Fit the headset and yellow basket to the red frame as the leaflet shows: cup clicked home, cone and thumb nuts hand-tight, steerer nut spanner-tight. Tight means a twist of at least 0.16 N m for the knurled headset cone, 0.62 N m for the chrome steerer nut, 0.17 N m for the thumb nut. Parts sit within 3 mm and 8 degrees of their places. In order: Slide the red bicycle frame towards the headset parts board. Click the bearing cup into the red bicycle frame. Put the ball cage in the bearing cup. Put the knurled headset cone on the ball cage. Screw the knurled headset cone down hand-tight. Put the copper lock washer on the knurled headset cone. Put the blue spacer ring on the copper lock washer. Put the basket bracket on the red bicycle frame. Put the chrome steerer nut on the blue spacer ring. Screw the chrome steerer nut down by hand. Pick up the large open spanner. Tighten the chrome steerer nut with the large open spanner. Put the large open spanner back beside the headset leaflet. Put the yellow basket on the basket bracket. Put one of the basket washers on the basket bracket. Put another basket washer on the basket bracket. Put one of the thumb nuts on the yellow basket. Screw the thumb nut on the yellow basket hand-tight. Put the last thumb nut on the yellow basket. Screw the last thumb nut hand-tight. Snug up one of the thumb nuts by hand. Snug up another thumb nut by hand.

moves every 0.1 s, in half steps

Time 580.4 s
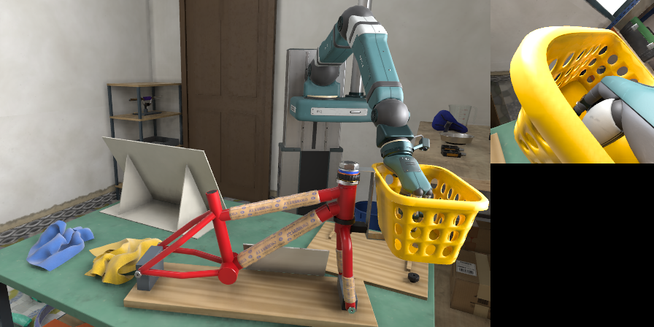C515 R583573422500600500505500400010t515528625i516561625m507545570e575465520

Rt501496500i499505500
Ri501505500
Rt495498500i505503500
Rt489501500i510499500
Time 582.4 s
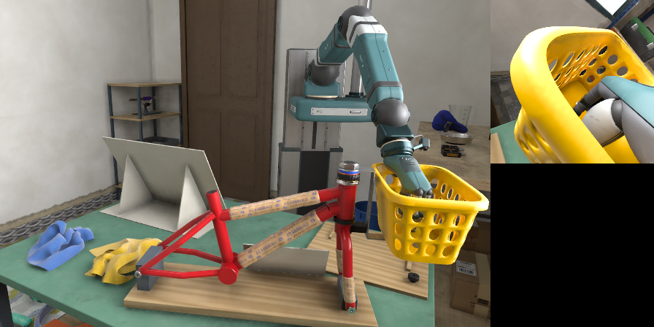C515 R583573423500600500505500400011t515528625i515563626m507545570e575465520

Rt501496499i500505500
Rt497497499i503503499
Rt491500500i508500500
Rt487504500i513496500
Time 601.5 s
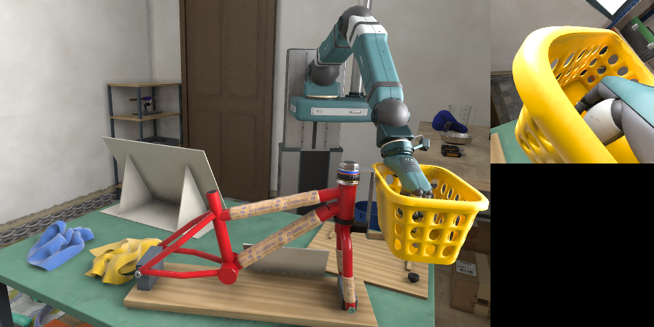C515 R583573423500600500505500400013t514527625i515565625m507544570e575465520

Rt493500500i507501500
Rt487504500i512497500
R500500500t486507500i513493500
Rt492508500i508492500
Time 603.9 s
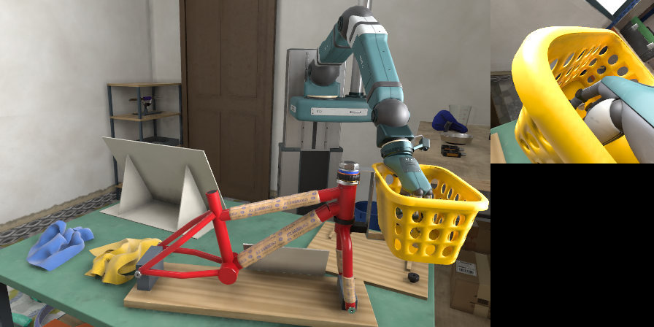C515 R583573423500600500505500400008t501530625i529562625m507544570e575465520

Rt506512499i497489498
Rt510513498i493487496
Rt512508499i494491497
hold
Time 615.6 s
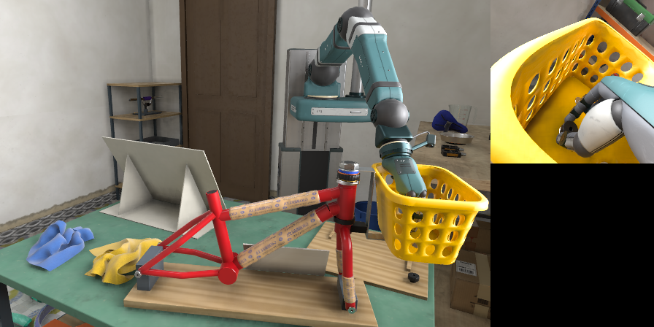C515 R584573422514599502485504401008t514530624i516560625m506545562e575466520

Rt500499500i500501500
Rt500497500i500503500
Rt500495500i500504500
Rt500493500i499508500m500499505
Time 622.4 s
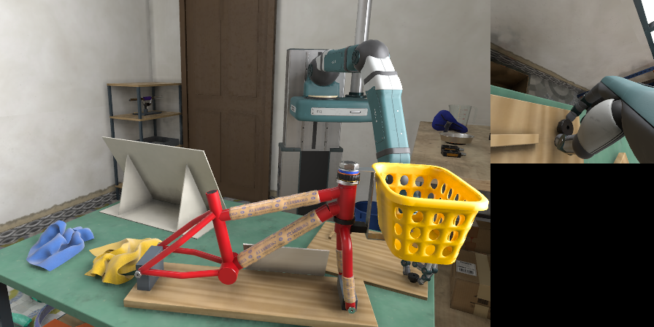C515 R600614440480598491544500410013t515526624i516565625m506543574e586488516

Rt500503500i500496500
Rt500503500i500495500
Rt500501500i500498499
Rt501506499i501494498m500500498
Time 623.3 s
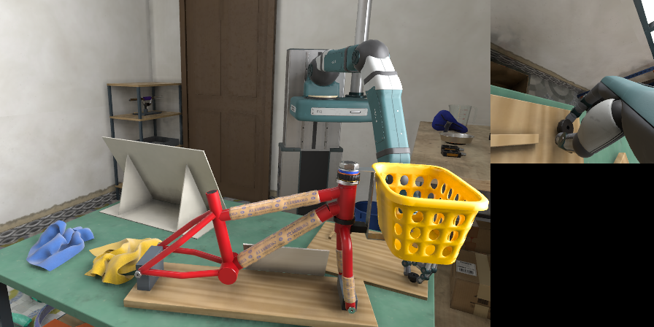C515 R600614440480598491544500410009t515528624i515562625m507544570e586488516

Rm500500497
hold
R500496500t501510497m500500497
R499476504
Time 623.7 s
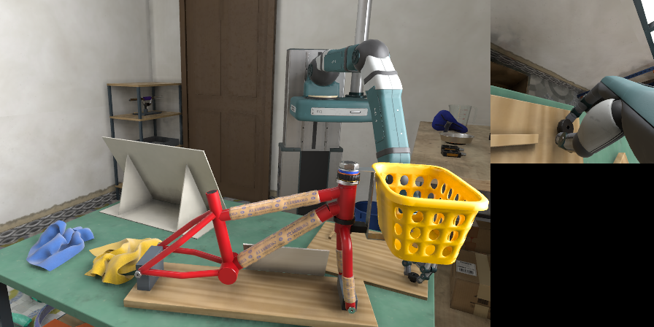C515 R600614440480598491544500410009t515529624i515562625m507544566e586488516

R498454511m500500497
R494434532
R489424553
R487412564m500501498
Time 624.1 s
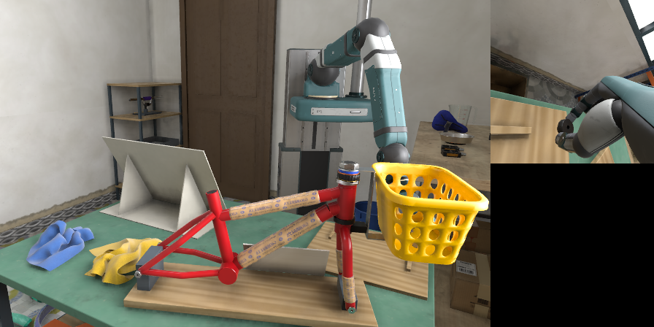C515 R599600448480598490544500410009t515529624i515562625m507544564e586473519

R488406560
R491398545
R495394526
R498390509
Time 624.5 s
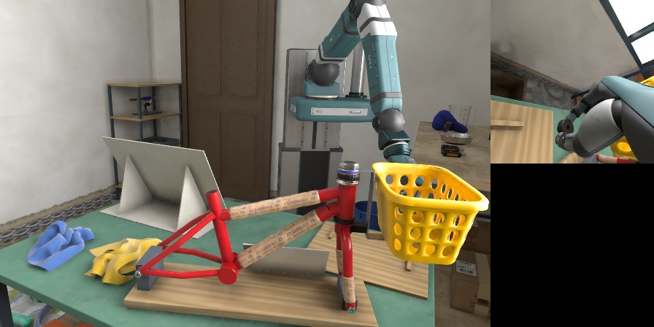C515 R597578456480598490544500410010t515529624i515562625m507545562e584452528

R499386496
R500384490
R499386488
R499388486
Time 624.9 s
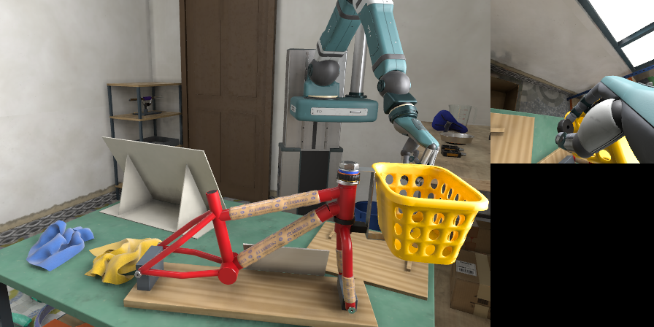C515 R597554454480598490544500410010t515529624i515562625m507545562e582437539

R498388480500502500500
R490398461500504500500
R479416439502506500500
R466444417502508500500
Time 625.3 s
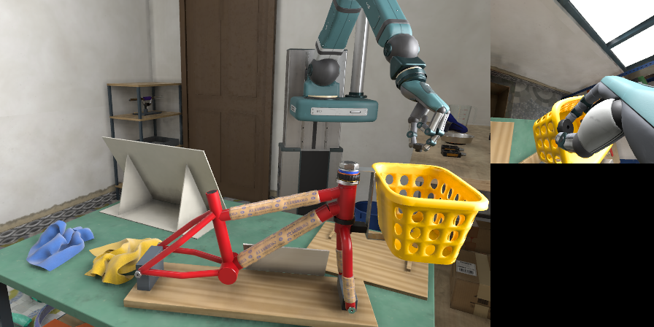C515 R595534445480598492541500409010t515529624i515562625m507545562e580431546

R459470402500508500500
R455490395498508500500
R453504395498510500500
R456516399500508500500
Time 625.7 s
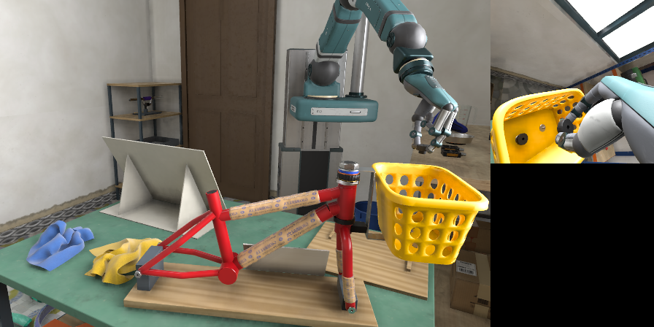C515 R586533423480598493535501406010t515529624i515562625m507545562e577442535

R462530406498508500500
R473554422
R482574443
R492584461
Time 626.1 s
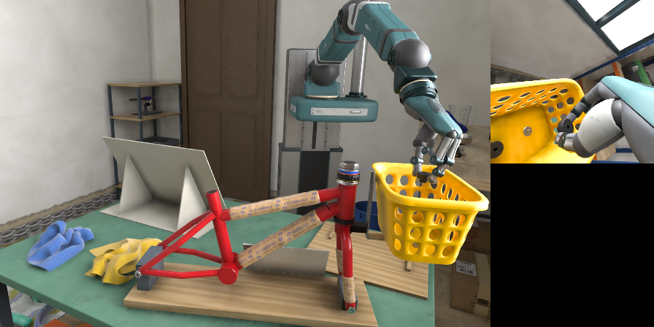C515 R580544409479598494532501405010t515529624i515562625m507545562e575460522

R499586474
R503574483
R504558489
R503532495
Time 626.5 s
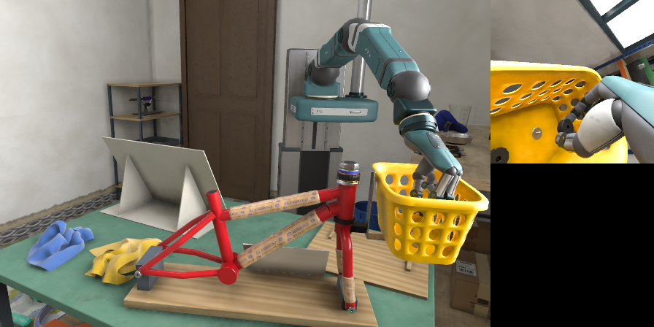C515 R581558405479598494532501405010t515529624i515562625m507545562e575473517

hold
R500500500
hold
R500504500
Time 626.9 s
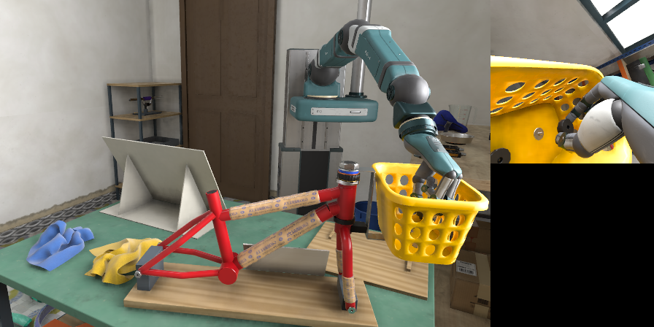C515 R581559405479598493532500405010t515529624i515562625m507545562e575474517

R498520500
R498540500
R498548500
R498544500
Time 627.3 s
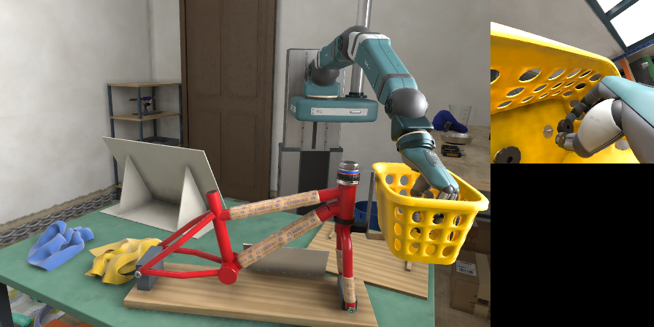C515 R581567405479598493532500405010t515529624i515562625m507545562e575479516

R498526500
R500510500
hold
hold
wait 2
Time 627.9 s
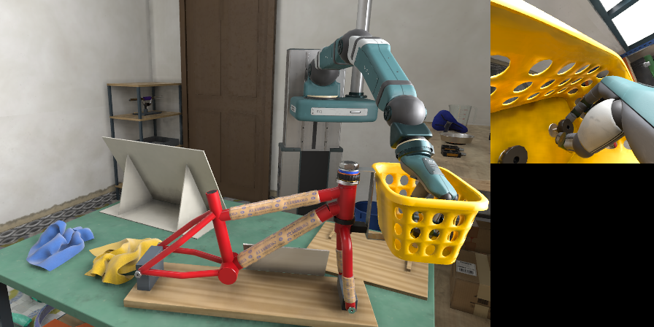C515 R580569405479598493532500405010t515529624i515562625m507545562e575481516

hold
R500504500
R500508500
R500510500
R500508500
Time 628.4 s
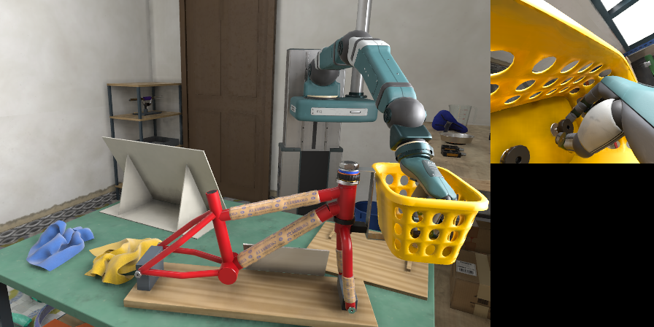C515 R581571405479598493532500405010t515529624i515562625m507545562e575482515

R500508500
R500508500
R500506500
hold
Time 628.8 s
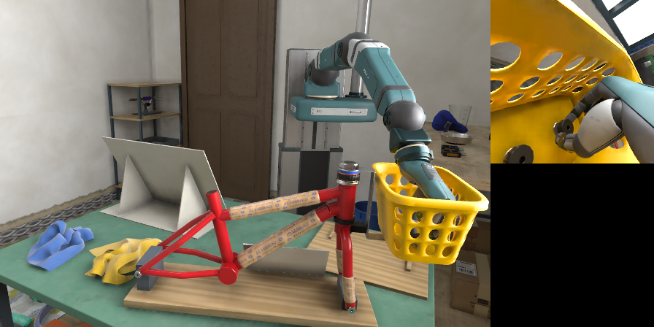C515 R580572405479598493532500405010t515528624i515562625m507545562e575483515

hold
Rt500506499i501495499
Rt501500500i500499500
Rt500498500i500502500
Rt500496500i500504500
Rt500496500i500504500
hold
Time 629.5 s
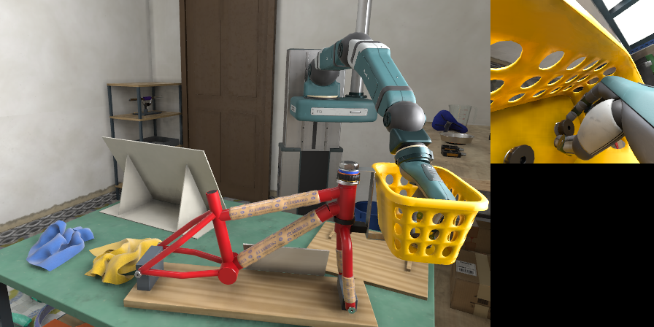C515 R581572405479598493532500405016t515524624i515566625m507545562e575483515

Rt500499500i500504500m500499505
Ri500504500m500499506
R498500500502504498500m500500506
R498500500501508494500t500499500m499500506
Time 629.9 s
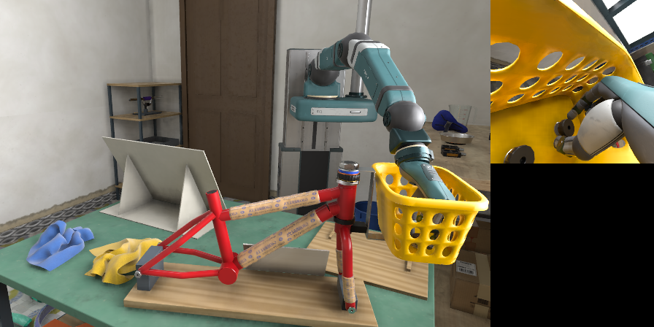C515 R580572405480598494530500405018t515523624i515570625m507544568e575483515

R498500500500510492500m499500506
R498498498502510491500m500500502
R498498498502512491500m500500502
R498500500502512491500m500500502
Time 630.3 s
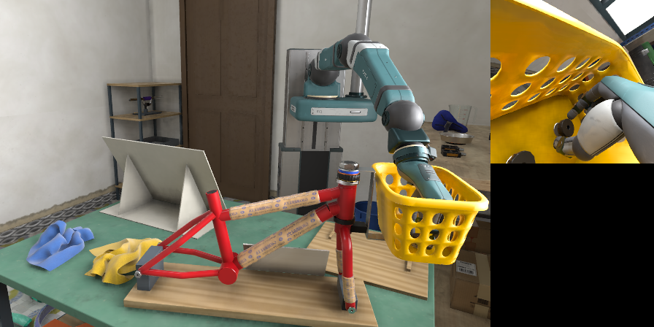C515 R580572405486599496522499403019t515523624i515571625m506544572e575484515

R498500500502512491500m500500502
R498500500502512491500
R498500498500512492500
R498498498500512492500
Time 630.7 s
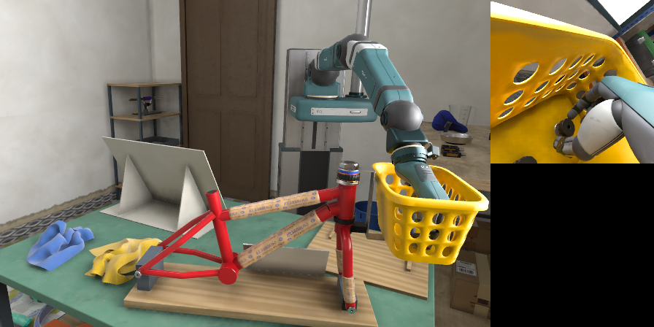C515 R580572405492600498514499401019t515523624i515571625m506544574e574484515

R498498500502512491500
R498500500502512491500
R498500500500512492500
R498500498500512492500
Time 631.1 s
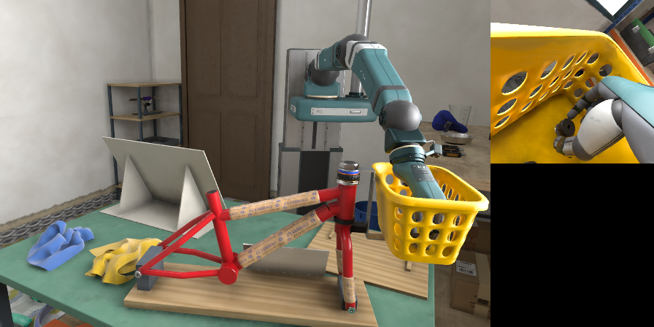C515 R580572405498600500505500400019t515523624i515571625m506544574e574484515

R498498500501508494500
hold
hold
hold
Rt501504500i500496500
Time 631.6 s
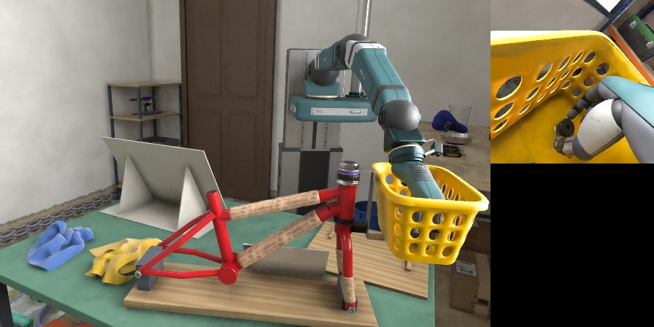C515 R580572405500600500503500400019t515523624i515571625m506544574e574484515

hold
hold
Rt500503501i500496500
Ri500496500
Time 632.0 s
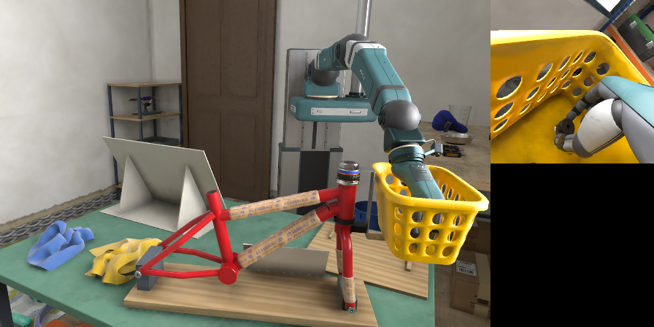C515 R580572405500600500503500400013t515527624i516566625m506544574e574484515

Rt500503500i500496500
Rt500499500i500496500
Rt500502500i500499500
Rt500506499i500495499m500500499
Rt501512497i501492497m500500497
Rt501513496i502489496
Rt501512497m500500497
Rt501512497i501489497m500500497
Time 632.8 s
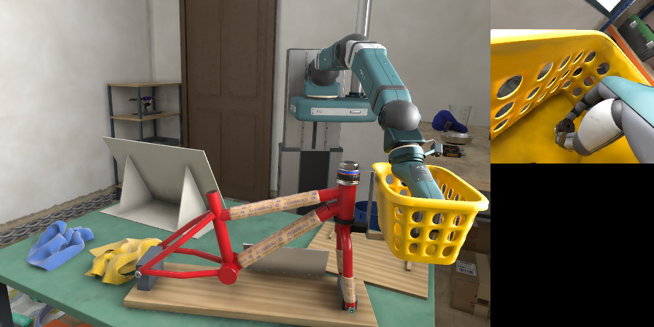C515 R580572405500600500503500400009t515529624i516563625m506544571e574484515

Ri501489497m500500497
Rm500500497
hold
Rm500500497
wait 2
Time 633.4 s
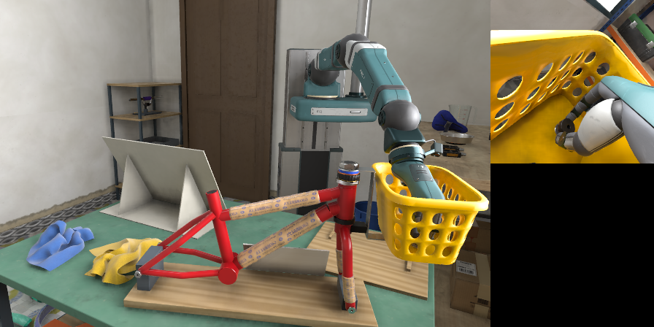C515 R580572405500600500503500400009t515529624i515563625m507544566e574484515

Rm500500497
hold
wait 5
Rt501506498i501494498m500500501
Rt500496500i500504500m500500502
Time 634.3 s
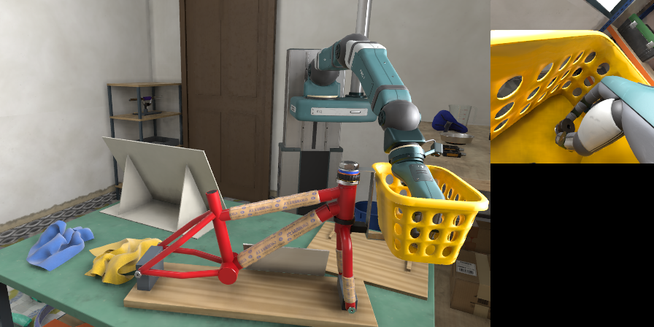C515 R580572405500600500503500400009t515529624i515563625m507544563e574484515

Rt498495500i501505500m500500503
Rt493497500i506503500m500500503
R500500500t488502500i512498500m500500503
Rt486506500i514494500
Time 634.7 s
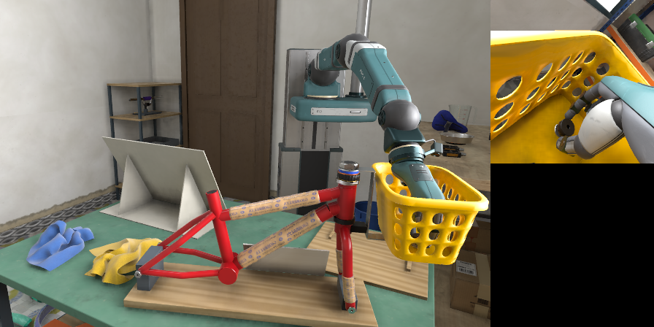C515 R580572405500600500503500400015t509525624i521566625m507544567e574484515

Rt490508500i509492500m500500502
Rt498510500i502491499
Rt506512499i495488497
Rt511513498i493487496m500500501
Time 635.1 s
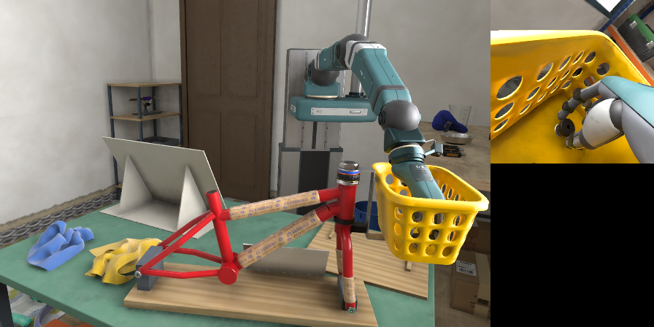C515 R580572405500600500503500400002t500534624i530557625m507544568e574484515

Rt511508499i494492497
Rt511507499
Rt512507499i495492497
Rt512508498i495492496m500500501
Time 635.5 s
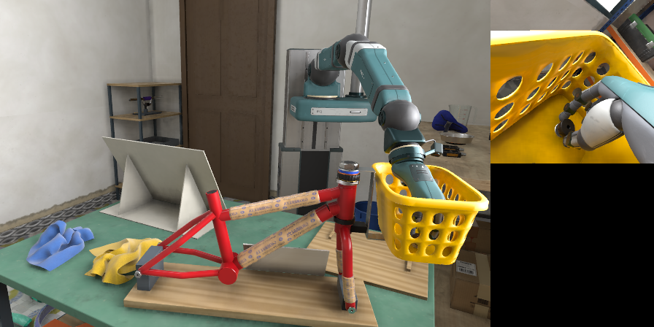C515 R580572405500600500503500400003t504533625i526557625m507544569e574484515

Rt512509497i494492496
Rt512511497i494491496
Rt512512496i495490496
Rt511513496i497489496
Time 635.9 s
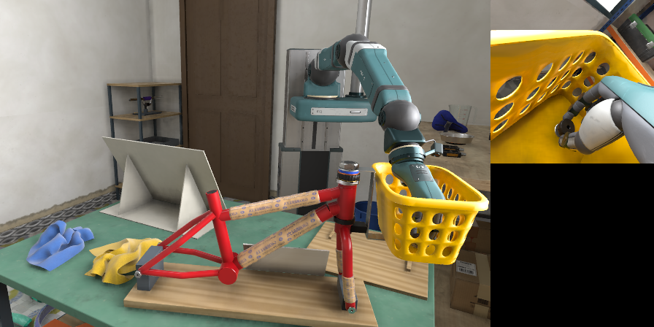C515 R580572405500600500503500400008t510530625i519561625m507544570e574484515

hold
Rt504499499i497502500
Rt503496499i498505500
Ri498505500
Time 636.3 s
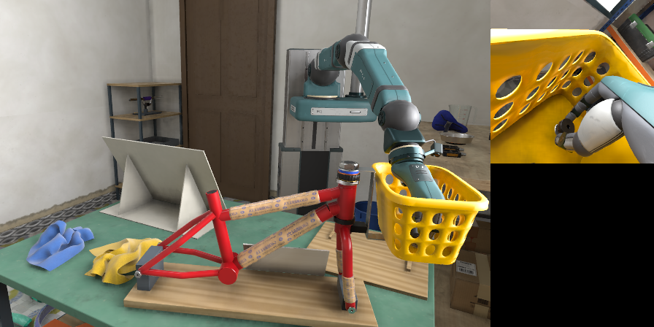C515 R580572405500600500503500400011t515527624i515564625m507544570e574484515

Rt496497500i503503500
Rt489500500i510500500
Rt484505500i514495500
Rt486508500i513493500
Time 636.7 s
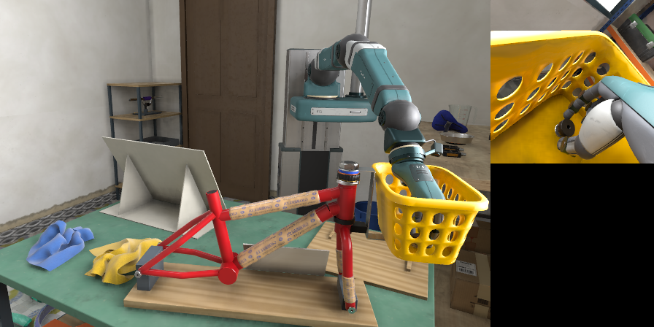C515 R580572405500600500503500400014t507526624i524565625m507544570e574484515

Rt494509500i506492499
Rt504511500i498490498
Rt510513499i493487496
Rt512508499
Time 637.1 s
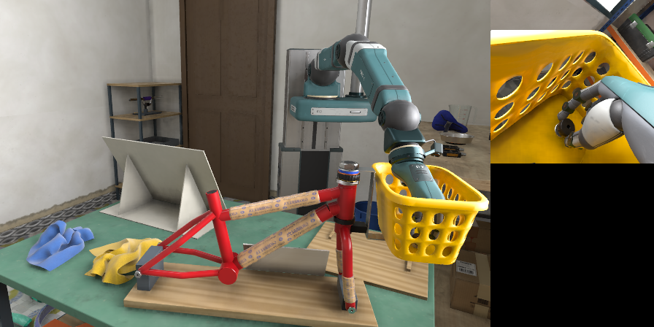C515 R580572405500600500503500400000t502535624i528556624m507544570e574484515

Ri495492497
Rt511507499i495492497
Rt511508498i494492496
Rt512509497i494492496
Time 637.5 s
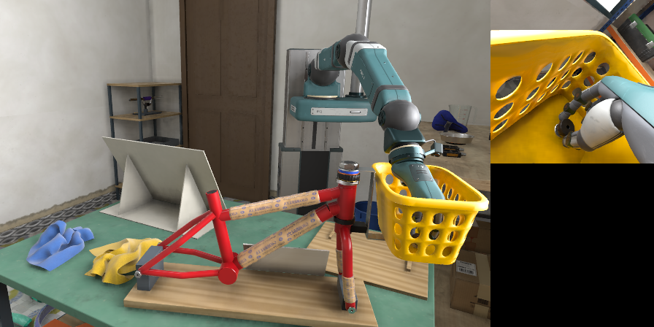C515 R580572405500600500503500400003t504533625i526558625m507544570e574484515

Rt513510497i494491496
Rt513511496i494491496
Ri495490496
Rt511514496
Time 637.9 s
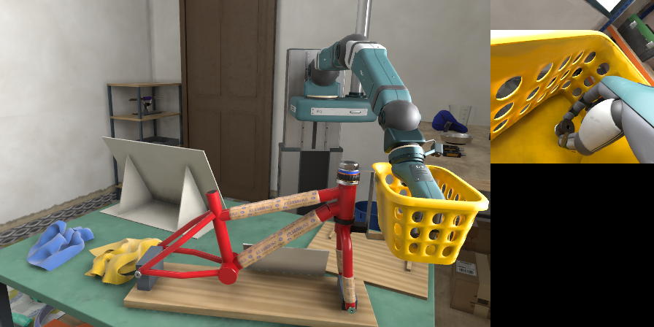C515 R580572405500600500503500400009t511529624i518562625m507544570e574484515

Rt505500500i497501500
Rt503498500i498504500
Rt502496500i499505500
Rt499497500i501504500
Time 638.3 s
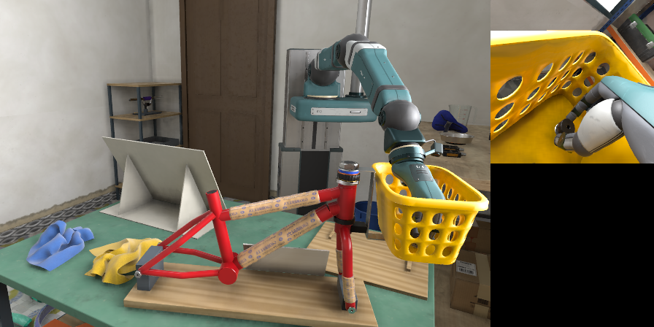C515 R580572405500600500503500400013t516526625i515565625m507544570e574484515

Rt492499500i507501500
Rt486503500i513497500
Rt485507500i514493500
Rt491508500i509492500
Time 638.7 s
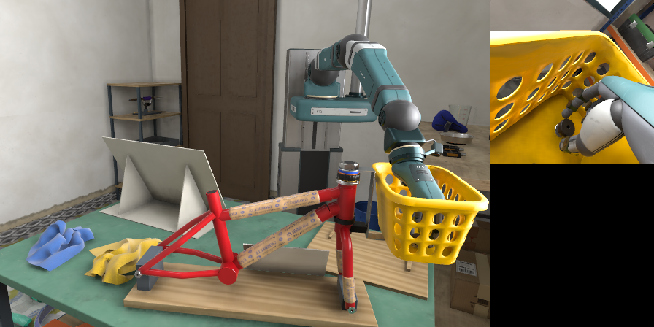C515 R580572405500600500503500400012t503527625i527564625m507544570e574484515

Rt500510499i501490498
Rt508513499i495488497
Rt510513498i493487496
Rt511508499i494491497
